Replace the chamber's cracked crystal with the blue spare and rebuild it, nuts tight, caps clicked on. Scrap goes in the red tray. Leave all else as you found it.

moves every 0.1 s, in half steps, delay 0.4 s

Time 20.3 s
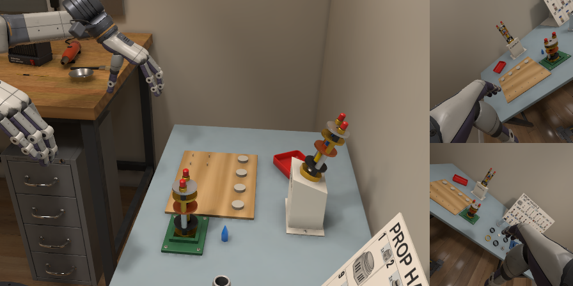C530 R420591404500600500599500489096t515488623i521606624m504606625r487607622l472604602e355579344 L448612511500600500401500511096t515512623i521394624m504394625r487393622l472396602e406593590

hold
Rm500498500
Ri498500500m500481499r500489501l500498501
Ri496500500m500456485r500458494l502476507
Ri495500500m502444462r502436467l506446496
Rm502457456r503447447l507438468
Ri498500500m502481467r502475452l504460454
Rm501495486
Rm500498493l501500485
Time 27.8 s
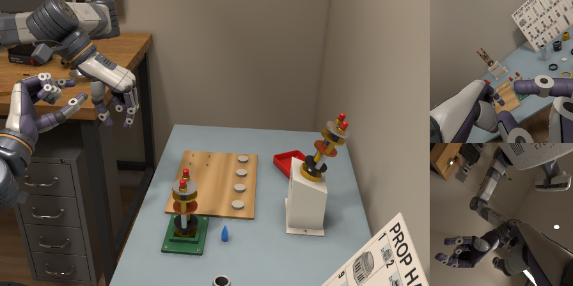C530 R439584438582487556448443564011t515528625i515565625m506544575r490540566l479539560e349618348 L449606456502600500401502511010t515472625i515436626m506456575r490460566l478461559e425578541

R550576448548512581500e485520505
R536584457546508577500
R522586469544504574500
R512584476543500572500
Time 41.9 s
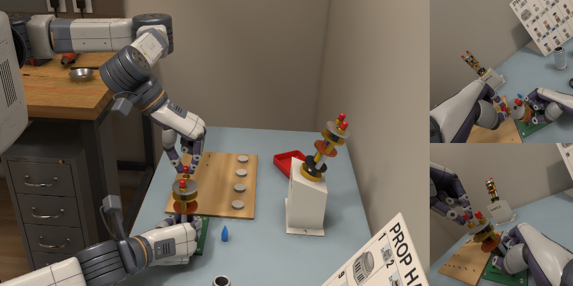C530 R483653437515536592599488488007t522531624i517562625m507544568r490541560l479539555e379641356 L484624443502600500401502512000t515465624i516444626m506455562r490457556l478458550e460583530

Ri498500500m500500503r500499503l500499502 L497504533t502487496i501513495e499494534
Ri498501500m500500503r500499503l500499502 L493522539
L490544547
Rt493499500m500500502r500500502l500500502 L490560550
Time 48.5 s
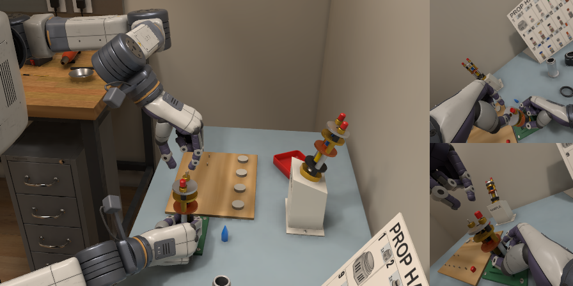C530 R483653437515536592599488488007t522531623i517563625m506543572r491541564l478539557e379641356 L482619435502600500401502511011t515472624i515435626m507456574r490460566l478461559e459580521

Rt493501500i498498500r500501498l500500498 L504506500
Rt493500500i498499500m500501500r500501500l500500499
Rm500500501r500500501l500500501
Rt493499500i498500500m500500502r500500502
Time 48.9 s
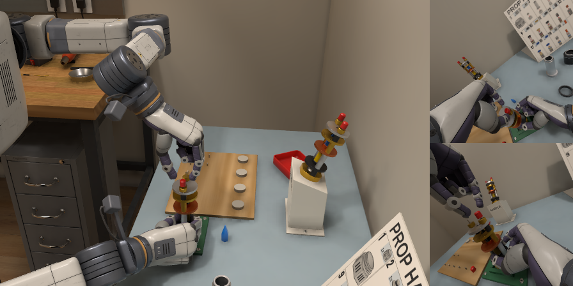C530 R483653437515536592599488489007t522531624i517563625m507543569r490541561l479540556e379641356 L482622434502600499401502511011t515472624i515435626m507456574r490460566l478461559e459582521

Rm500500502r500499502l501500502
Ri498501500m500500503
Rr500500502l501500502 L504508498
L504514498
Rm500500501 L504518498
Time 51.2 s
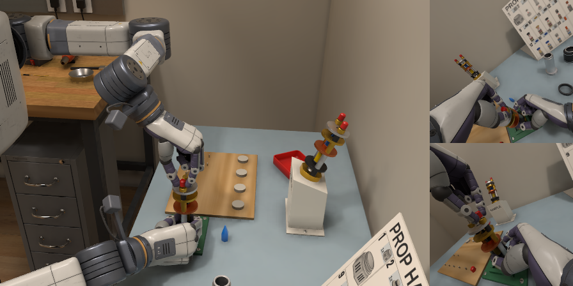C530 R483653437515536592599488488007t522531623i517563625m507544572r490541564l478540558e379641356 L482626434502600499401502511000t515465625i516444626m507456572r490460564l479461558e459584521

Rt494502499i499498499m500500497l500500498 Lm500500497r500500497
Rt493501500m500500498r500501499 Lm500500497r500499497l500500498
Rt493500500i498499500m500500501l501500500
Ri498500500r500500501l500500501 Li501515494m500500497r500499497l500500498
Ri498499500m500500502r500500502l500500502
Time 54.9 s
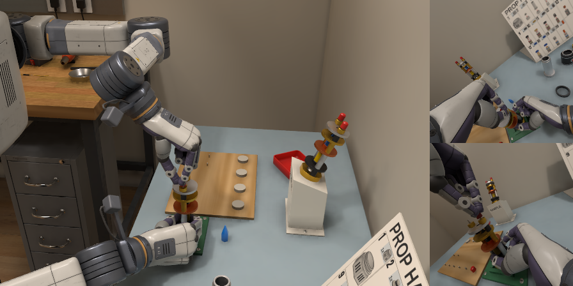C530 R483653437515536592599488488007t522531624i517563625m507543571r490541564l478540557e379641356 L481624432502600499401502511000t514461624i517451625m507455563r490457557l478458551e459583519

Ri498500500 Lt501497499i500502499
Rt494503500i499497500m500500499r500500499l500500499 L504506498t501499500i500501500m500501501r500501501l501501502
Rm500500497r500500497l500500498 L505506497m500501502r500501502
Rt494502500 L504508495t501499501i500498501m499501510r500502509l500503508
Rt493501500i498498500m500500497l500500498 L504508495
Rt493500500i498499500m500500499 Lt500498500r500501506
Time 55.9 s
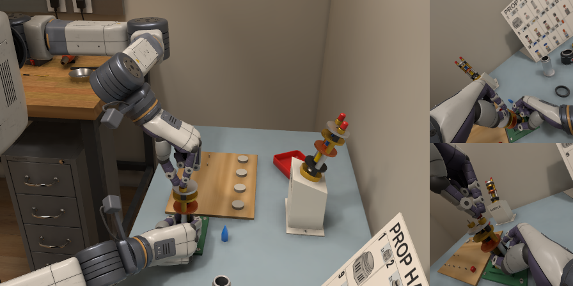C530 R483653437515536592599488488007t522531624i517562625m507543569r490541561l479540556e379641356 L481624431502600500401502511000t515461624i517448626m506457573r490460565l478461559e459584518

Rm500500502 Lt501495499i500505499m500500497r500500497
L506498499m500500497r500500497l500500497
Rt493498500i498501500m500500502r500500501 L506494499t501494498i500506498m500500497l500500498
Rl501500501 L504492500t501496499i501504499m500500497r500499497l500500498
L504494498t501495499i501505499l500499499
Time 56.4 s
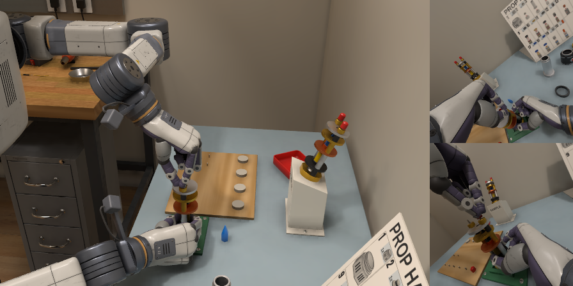C530 R483653437515536592599488488007t522531624i517562625m507543570r490540563l478540557e379641356 L481624431502600499401502511000t514460624i517449625m507456571r490460563l479461557e459583518

L504496498i501505498
Lt502494498i501507498m500500499l500499499
Lt502493498m500499498r500499499
Ll500499499
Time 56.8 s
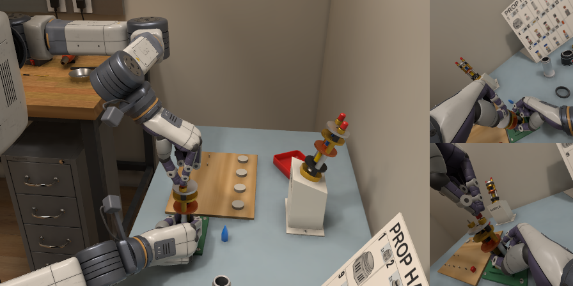C530 R483653437515536592599488488007t522531624i517562625m507543572r490540564l479540558e379641356 L482623431502600499401502511000t514460624i517449625m507456568r490459560l479460555e459583518

Lt501494498i501506498m500499498r500499498l501499499
Lt501496499i500504499m500501500r499500500l501500500
L504504500i501504499m500501501r500501501
Lt501497499m500501502l500501501
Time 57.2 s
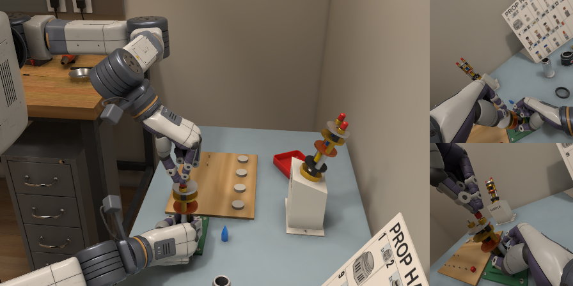C530 R483653437515536592599488488007t522531624i517562625m507543572r490540564l479540558e379641356 L482622431502600499401502511000t514460624i517450625m507456566r490458559l478459554e459582518

Lt501496499r500500501l500501501
Lr500500501
Li500503499m500500501
Lt501496498
hold
L506498499
L504492500500500500500
L504484500t501498499i500500499m500500501r500500501l501500501
L504480503t500505500i499493501m500500504r500501503l501501502
L507484510t500511500i498486500m500500506r500502504l500501504
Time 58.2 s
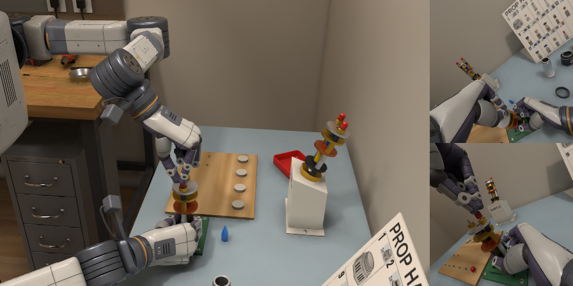C530 R483653437515536592599488488007t522531624i517562625m507543572r490540564l479540558e379641356 L482622431502600499401502511000t514461624i517449625m507456568r490459560l478460554e459583518

L510498515t500511501i498486501l500501504
L510514515i499490500r500500502l500500503
L508524507t501503500r500500502
L505526502
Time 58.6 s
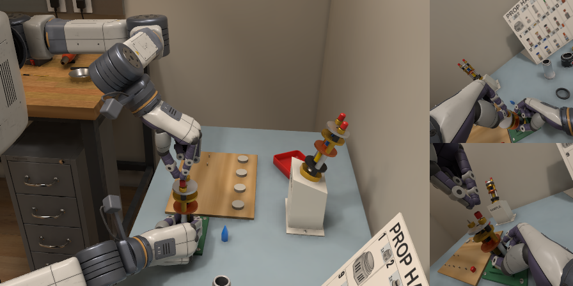C530 R483653437515536592599488488007t522531624i517562625m507543572r490540564l479540558e379641356 L482619432502600499401502511000t514462623i517446626m507457570r490459562l479461556e459581518

L504520498r500500501
L504514498
L504508498
L504506498
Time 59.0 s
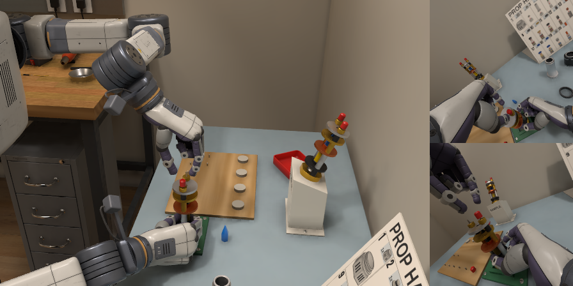C530 R483653437515536592599488488007t522531624i517562625m507543572r490540564l479540558e379641356 L483621434502600499401502511011t515472624i515434626m507456574r490460565l478461559e459583520

hold
Lt500500501
hold
hold
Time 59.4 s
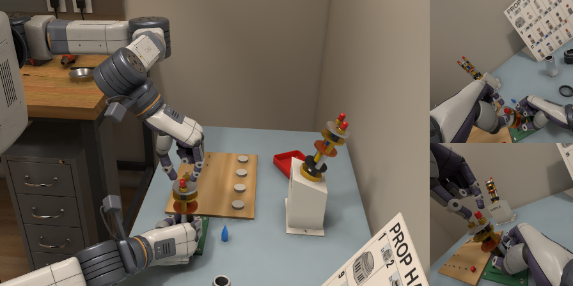C530 R483653437515536592599488488007t522531624i517562625m507543572r490540564l479540558e379641356 L482623434502600499401502511011t515472624i515434626m507456574r490460566l479461559e459583520

L504508500502500499500t500499500
L503512501
L502518499
L504518498
L504516500
L504510500
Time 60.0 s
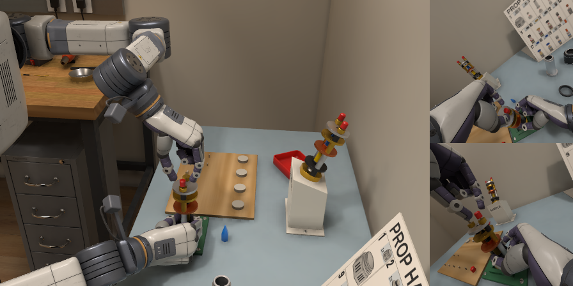C530 R483653437515536592599488488007t522531624i517562625m507543572r490540564l479540558e379641356 L482623434502600500401502511011t515472625i515434626m507456574r490460566l479461559e459584520

L504506500
hold
Lt500495500i500505500
hold
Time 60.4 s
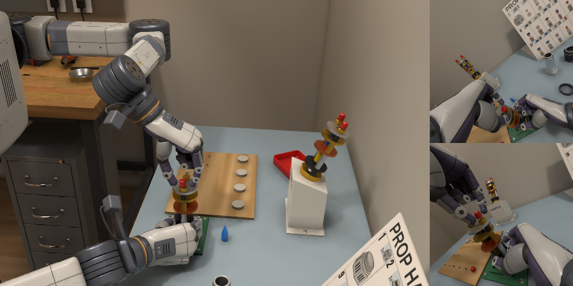C530 R483653437515536592599488488007t522531624i517562625m507543572r490540564l479540558e379641356 L482626434503600500401503511011t515471625i515434626m507456574r490460566l479461559e459585520

Lt500495500i500506500
Lt500495500i501506500
Lt500495500i501506500
Lt500497500i501506500
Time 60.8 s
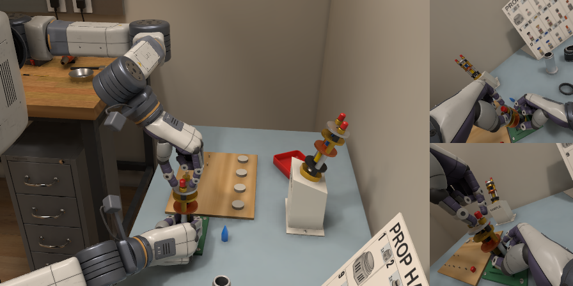C530 R483653437515536592599488488007t522531624i517562625m507543572r490540564l479540558e379641356 L482626434503600500401503511006t515468625i515437626m507456574r490460566l479461559e459585520

Lt500497499i500503499
Lt501492497i501508497m500500499r500499499l500500499
Lt501487496i502513495m500500497r500500497l501500497
Lt501486495i502514494
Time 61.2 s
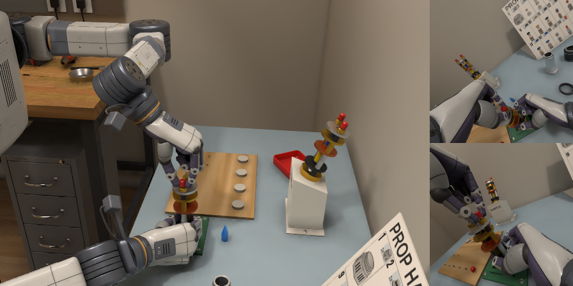C530 R483653437515536592599488488007t522531624i517562625m507543572r490540564l479540558e379641356 L482626434503600500401503511001t515465625i516442627m507456574r490460566l479461559e459585520

Li502514495m500500497r500500497
Lt502486495m500500497r500500497l501499497
Lm500500497
Lm500500497r500500497
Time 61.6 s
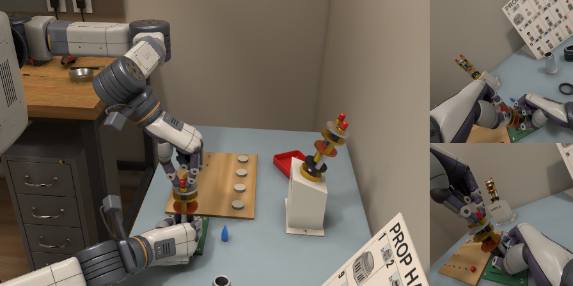C530 R483653437515536592599488488007t522531624i517562625m507543572r490540564l479540558e379641356 L482627434503600500401503511000t515464625i516443626m507456572r490460563l479461557e459585520

Lm500500497r500500497l500500498
Lt502484494i503517493m500500497l500500498
Lt503477491i505524490m500500497r500499498
L504500498t503476490i505525489m500500497l500499499
L504496498l500499499
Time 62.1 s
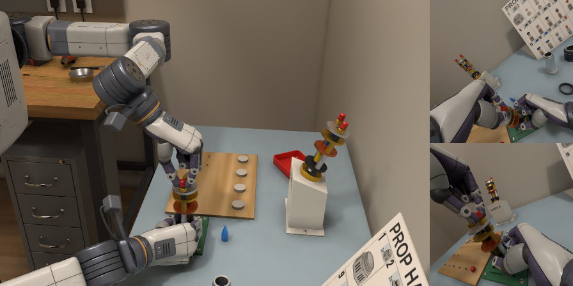C530 R483653437515536592599488488007t522531624i517562625m507543572r490540564l479540558e379641356 L482627434503600500401503511000t515464624i516443626m507456568r491460560l479460554e459585520

L504494498m500499498r499499499
L504490500e500486504
L504488498t503475490r499499499l500499499
L504488498
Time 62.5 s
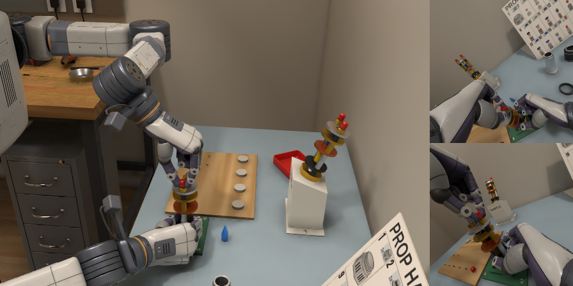C530 R483653437515536592599488488007t522531624i517562625m507543572r490540564l479540558e379641356 L482626434503600500401503511000t515464624i516444626m507456564r491459558l479460552e459585520

hold
L504504500t504475490r500498499
Rt493499500
hold
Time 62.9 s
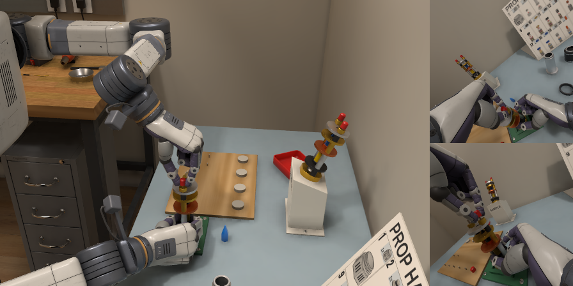C530 R483653437515536592599488489007t522530624i517562625m507543572r490540564l479540558e379640356 L482625434503600500401503511000t515464624i516444626m507455563r490459557l479459552e459584520

L504500500t504479492i504521491
Rt493500500i498500500m500500499 L504494500t504481493i504519492
Rt493501500i498499500r500500499l500500499 L505486504t503482494i503517493
Rt493502500i498498500m500500498r499500498l500500498 L504480512t503484494i500516493
Rm500500498 L502482526t506486495i495516493
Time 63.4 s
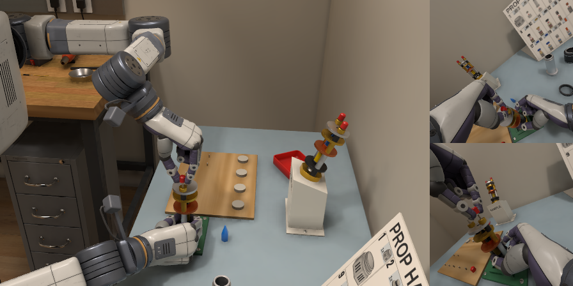C530 R483653437515536592599488488007t522530624i517563625m507543572r490540564l479540558e379640356 L482624434503600500401503511000t514464624i516444626m507455563r490457556l478458551e459583520

Rt493501500i498499500 L499490543t508486496i500516494
Rt493500500 L498504562i502514494
Ri498500500 L498520575499500503500t503485495i502514495
Rt493499500m500500501l500500501 L499538586t501486495e500522588
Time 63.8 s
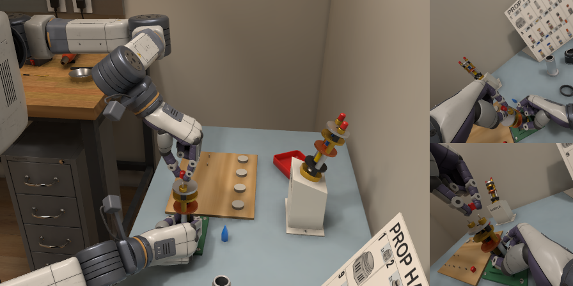C530 R483653437515536592599488488007t522531624i517562625m507543571r490540563l479540557e379640356 L482621436503600500401503511000t512463624i516443626m507455563r490457556l478458551e460581523

Ri498501500r500500501 L498552593t500486495e493524593
L496564589
Rm500500501r500500501 L496576585
Rr500500501 L498584571
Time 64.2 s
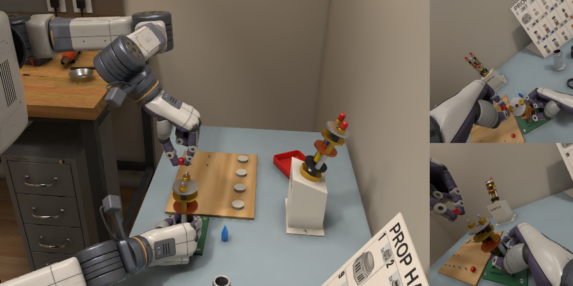C530 R483653437515536592599488488007t522531624i517562625m507543570r490540562l479540556e379640356 L481621446503600500401503511000t518464625i516443626m507455563r490457556l478458551e460583532

Rl501499501 L499586556
Rm499500501 L499582538e484538539
Rr500500501 L501576524t500488496e489530526
L504562512
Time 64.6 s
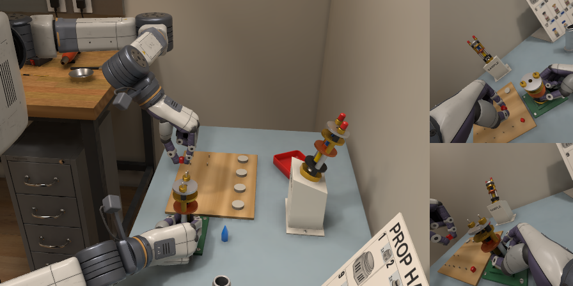C530 R483653437515536592599488488007t522531624i517563625m507543571r490540563l478540557e379641356 L479635466502600499401502511000t517463624i516443626m507455563r490457556l478458551e457592554

L505550504
L504534500
L504520498
L504512498
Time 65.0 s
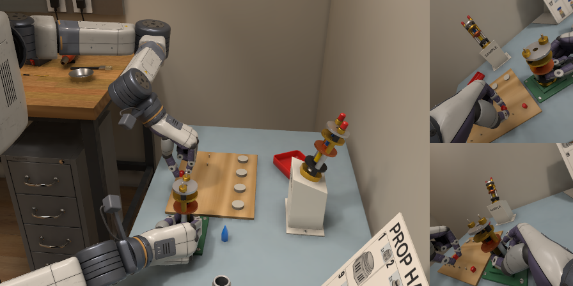C530 R483653437515536592599488488007t522531624i517563625m506543572r490540564l479539558e379641356 L479650473502600500401502511000t517463624i516443626m507455563r490457556l478458551e455599560

L504508498
hold
hold
hold
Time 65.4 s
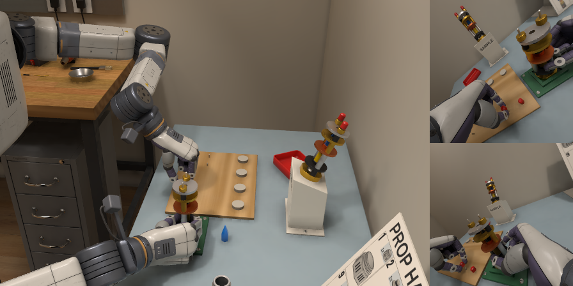C530 R483653437515536592599488488007t522531624i517563625m506543572r490540564l479539558e379641356 L479656474502600500401502511000t516464624i516443626m507455563r490457556l478458551e454601560

L503504501
L502504499t500487495i503515494
L502508499
L504508498
L504512498
L504510498
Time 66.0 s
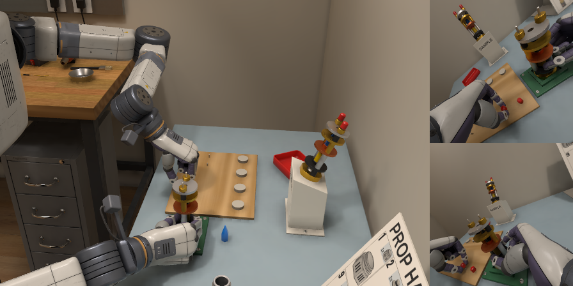C530 R483653437515536592599488488007t522531624i517563625m506543572r490540564l479539558e379641356 L478657474502600500401502511000t516464624i516443626m507455563r490457556l478458551e454602560

L504510498
L503508501500500500500
hold
hold
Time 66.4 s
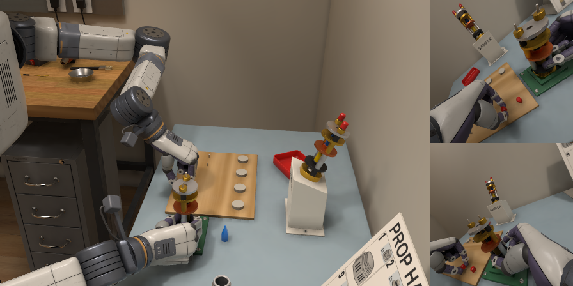C530 R483653437515536592599488488007t522531624i517563625m506543572r490540564l479539558e379641356 L478658474502600500401502511000t514464624i517444626m507455563r490457556l478458551e454603560

hold
L504504498t503488497i501512496
Lt501495499i500506498
Lt500501500i500499500
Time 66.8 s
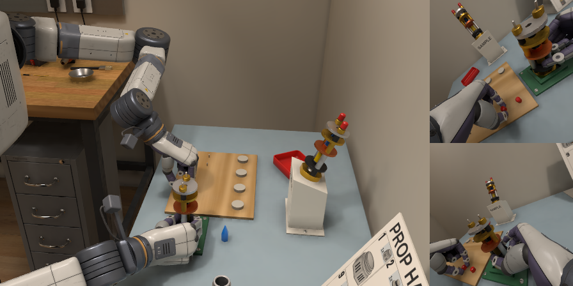C530 R483653437515536592599488488007t522531624i517563625m506543572r490540564l479539558e379641356 L478658474502600500401502511000t514464624i517444626m507455563r490457556l478458551e454603560

Lt500503500i500498500
Lt500505500i500496500
Lt500508500i499492500m500500502r500501502l500501501
Lt501508500i499492499m500501507r500502506l501502505
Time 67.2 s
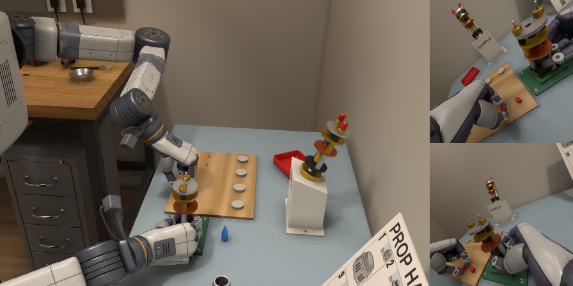C530 R483653437515536592599488488007t522531624i517563625m506543572r490540564l479539558e379641356 L478658474502600500401502511000t514464624i516443626m507455563r490457556l478458551e454603560

Lt502508500i499493499m500501505r500502504l500501504
Li499497499m500503505r500503504l501503504
L504498500t501505500i499501500m499501504r500502504l501502503
L504492500t501503501m499501504l501501503
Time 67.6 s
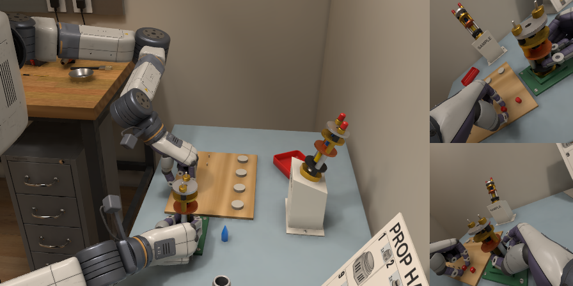C530 R483653437515536592599488488007t522531624i517563625m506543572r490540564l479539558e379641356 L478658474502600500401502511007t514469624i516438626m507455564r490457557l478459551e454603560

L504480500t500499501
L504470498t499496500m500500502r500500502
L504462495i500501500m500499502l500500501e505474497
L504460494r500499501l500500501
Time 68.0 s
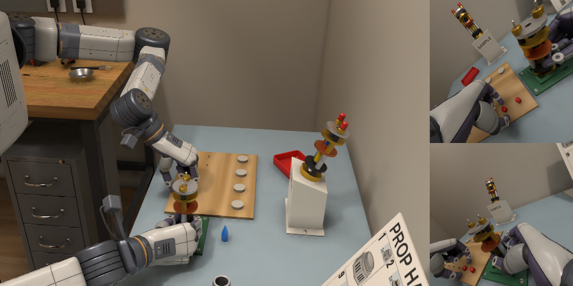C530 R483653437515536592599488488007t522531624i517563625m506543572r490540564l479539558e379641356 L478658474502600500401502511014t515474624i515433625m507458570r490460562l479462556e454603560

L504460491t500498500r500499501l500500501
L505462488m500499501
L508470485
L508478485
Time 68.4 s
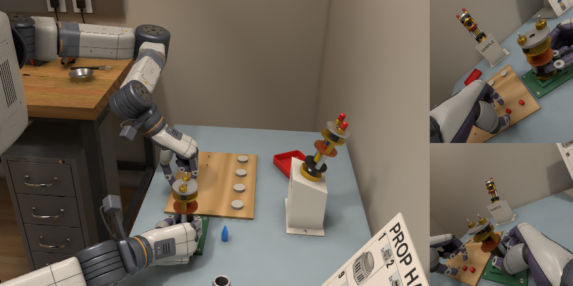C530 R483653437515536592599488488007t522531624i517563625m506543572r490540564l479539558e379640356 L478652473502600500401502511011t515473624i515434625m506457573r490461565l479461559e455598560

L506490490
hold
L504502498
hold
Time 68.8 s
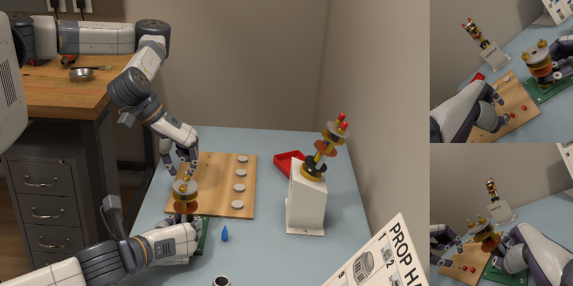C530 R483653437515536592599488488007t522531624i517563625m506543572r490540564l479539558e379641356 L479644471502600500401502511010t515471624i515435625m506456574r490460566l479461559e456595557

hold
Lt500501500
Lt500507502i500492502m500500507
Lt500520503i502479503m499493527
Lt500532501i505468501m497467546
Lt500533497i505470497m499445542
Lt500523496i504479496m501449524
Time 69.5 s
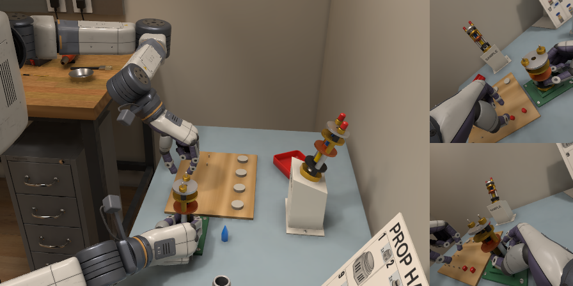C530 R483653437515536592599488488007t522531624i517563625m506543572r490540564l479539558e379641356 L479643470502600500401502511011t515471624i515435625m506456574r490460566l479461559e456595557

Lt500512497i505490498m502465506
Lm502484500
hold
L504500500t500492501i501510501m500510500
